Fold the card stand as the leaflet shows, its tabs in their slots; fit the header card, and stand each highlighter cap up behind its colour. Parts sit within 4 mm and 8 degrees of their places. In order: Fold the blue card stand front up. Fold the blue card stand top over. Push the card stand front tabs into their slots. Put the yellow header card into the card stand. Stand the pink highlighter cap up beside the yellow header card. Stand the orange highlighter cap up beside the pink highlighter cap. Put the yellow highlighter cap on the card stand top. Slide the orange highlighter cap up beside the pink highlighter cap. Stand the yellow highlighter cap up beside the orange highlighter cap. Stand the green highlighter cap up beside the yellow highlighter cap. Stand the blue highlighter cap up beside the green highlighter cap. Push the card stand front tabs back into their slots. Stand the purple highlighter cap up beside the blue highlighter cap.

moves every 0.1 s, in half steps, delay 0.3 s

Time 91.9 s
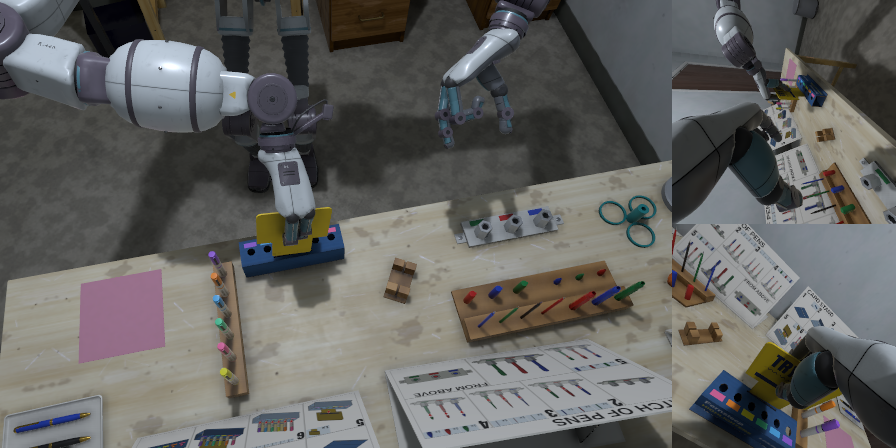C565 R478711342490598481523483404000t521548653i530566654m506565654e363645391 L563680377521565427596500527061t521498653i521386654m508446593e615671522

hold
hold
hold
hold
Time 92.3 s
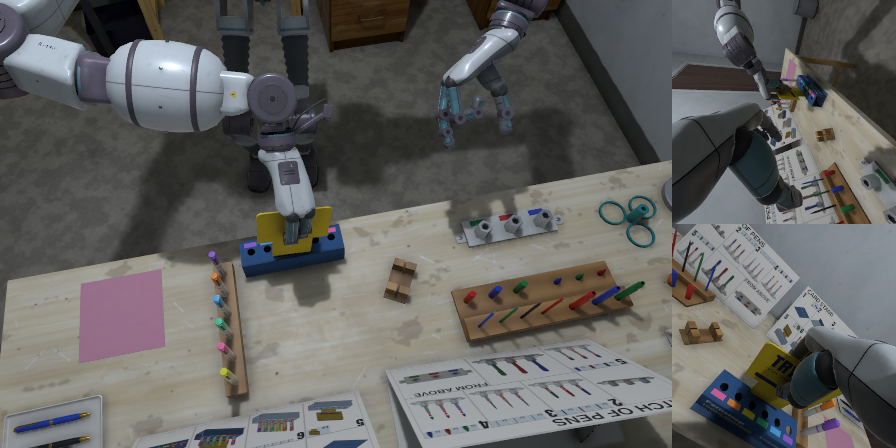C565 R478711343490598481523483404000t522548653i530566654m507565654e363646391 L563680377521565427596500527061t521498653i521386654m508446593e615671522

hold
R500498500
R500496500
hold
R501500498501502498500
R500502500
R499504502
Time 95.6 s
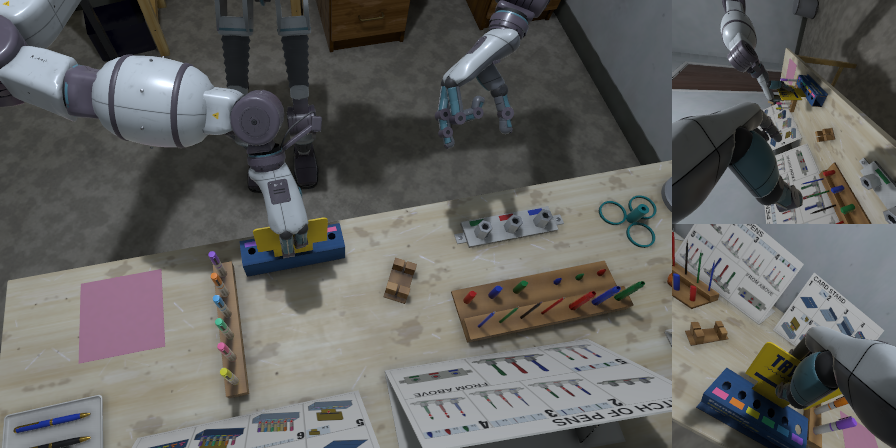C565 R477716340500600492523493403000t522548653i530566654m507565654e358652393 L563680377521565427596500527061t521498653i521386654m508446593e615671522

R500510500
R500512500
R500510500
R500512500
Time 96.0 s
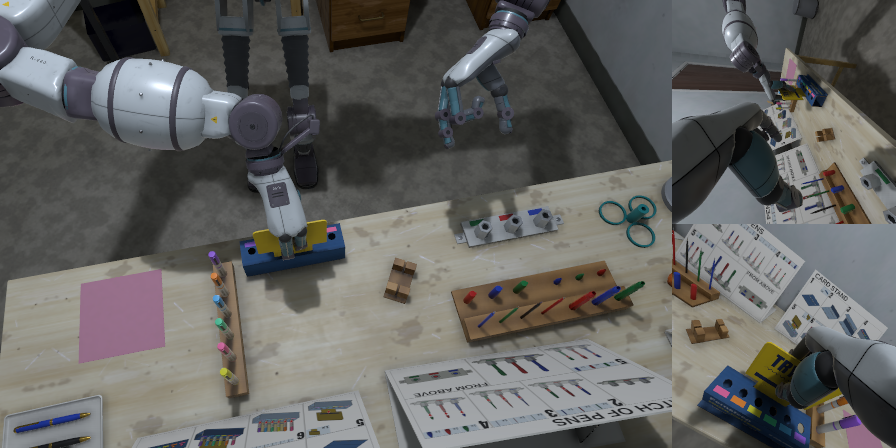C565 R477719340500600493523493403000t522548653i530566654m507565654e357653393 L563680377521565427596500527061t521498653i521386654m508446593e615671522

R500510500
R500512500
R502510501
R502512501
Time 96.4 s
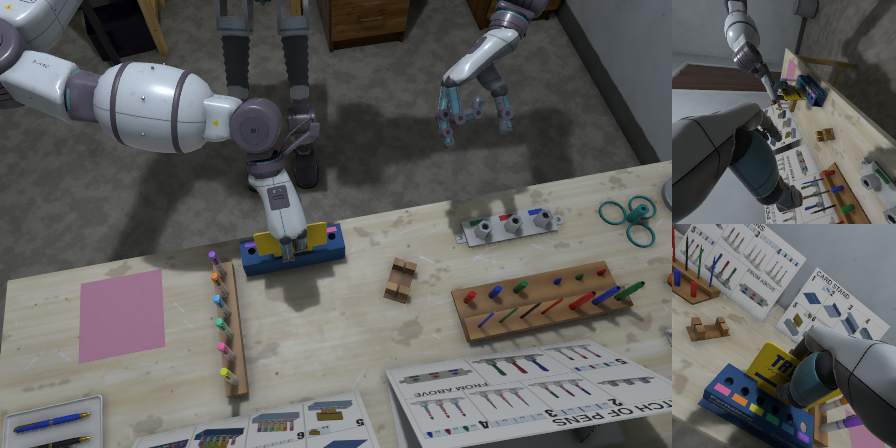C565 R477721340500600493523493403000t522548653i530566654m507565654e357654393 L563680377521565427596500527061t521498653i521386654m508446593e615671522

R500512500
R498512499
R498510499
R500510500
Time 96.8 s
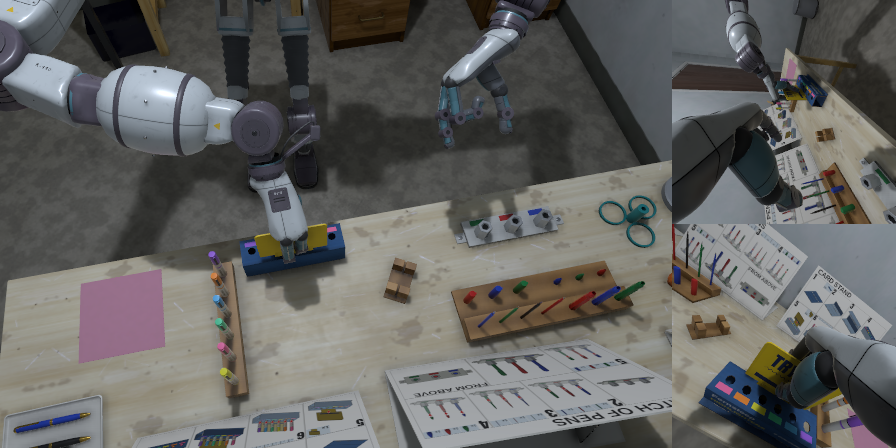C565 R477723340500600493523493403000t522548653i530566654m507565654e358655393 L563680377521565427596500527061t521498653i521386654m508446593e615671522

hold
R500500500
hold
hold
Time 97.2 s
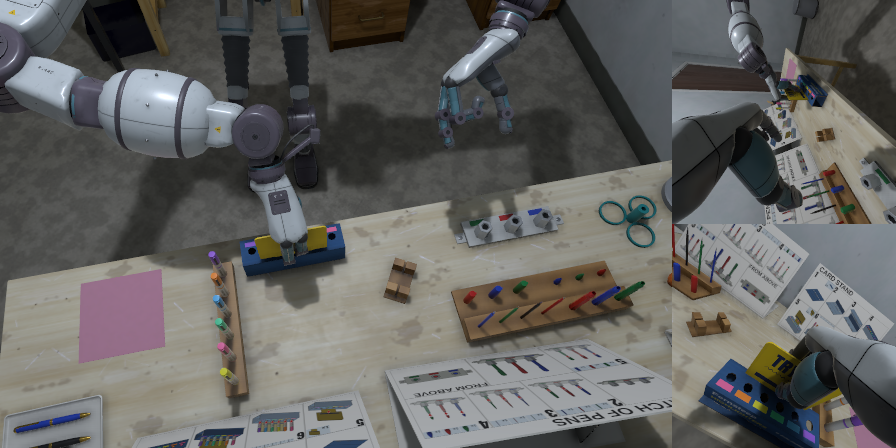C565 R477725340500600493523493403000t521548653i530566654m507565654e358657393 L563680377521565427596500527061t521498653i521386654m508446593e615671522

hold
hold
hold
R501502498504500501500
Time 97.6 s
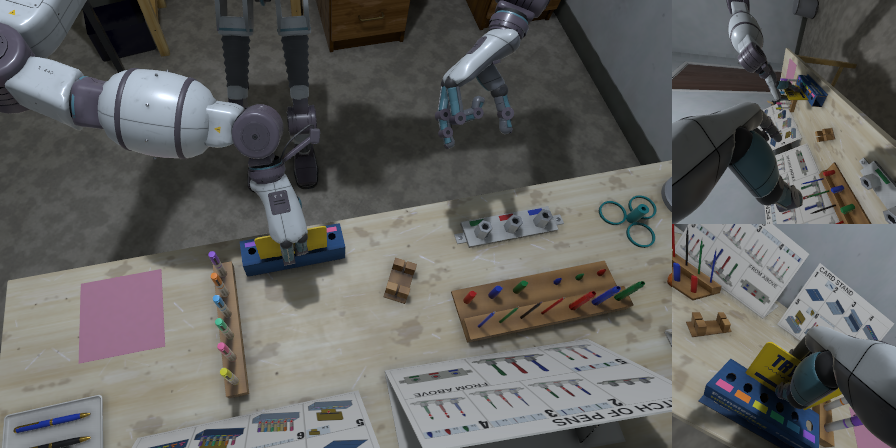C565 R477725340500600493523493403000t521548653i530566654m507565654e357657393 L563680377521565427596500527061t521498653i521386654m508446593e615671522

R503502497506500502500
R503500497508500502500
R501500496508500502500
R501502498506500502500
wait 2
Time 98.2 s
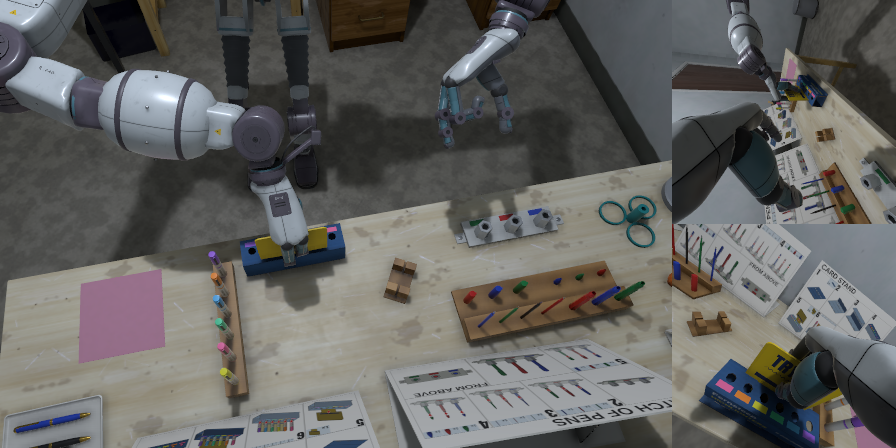C565 R477725340500600496523496403000t521548653i530566654m507565654e358657393 L563680377521565427596500527061t521498653i521386654m508446593e615671522

hold
Rt501513496i499493498m500495498
Rt499500500i500499500m500499500
Rt500499500i500501500m500501500
hold
